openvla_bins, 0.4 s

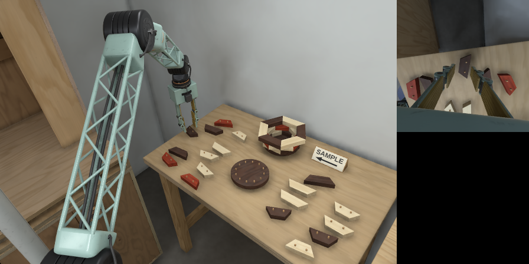R -48 -37 1503, 13 79 60, 86 -39 33, 53. Base. Camera 927, -13 -79 -60

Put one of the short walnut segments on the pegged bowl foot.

131 142 143 128 128 128 76 128 128 128
